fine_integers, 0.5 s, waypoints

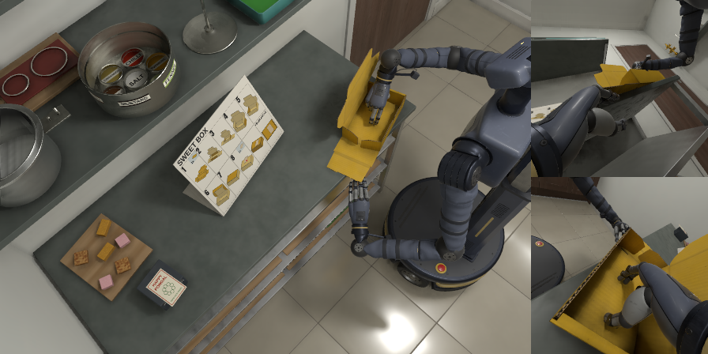R 445 12 837, 0 1 -100, -24 97 1, 72, tips 17 4 124, 21 90 126, 4 91 125, -12 31 64, -21 38 54. L 335 287 739, 57 -76 -31, -18 25 -95, 51, tips 15 -39 124, 21 -104 125, 4 -106 125, -12 -107 122, -29 -100 104. Base. Camera 43 1029 2392, 34 -31 -89, -79 -61 -9
44473,1200,83677,-3806,31142,220,7187,1737,374,12356,2120,9030,12553,373,9091,12513,-1193,3125,6444,-2094,3754,5431,33480,28660,73909,-7180,21610,-15735,5091,1480,-3921,12411,2074,-10396,12480,425,-10629,12537,-1221,-10733,12166,-2875,-10025,10396,0,0,0

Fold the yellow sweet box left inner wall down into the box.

44491,1018,83101,-3796,31212,-9,7169,1795,344,12360,2123,9009,12555,413,9032,12585,-1212,3161,6421,-2053,3708,5502,33698,28931,78041,-6941,22167,-15544,5051,1509,-3952,12426,2086,-10522,12475,431,-10594,12519,-1216,-10658,12166,-2865,-10033,10391,13,-10,0
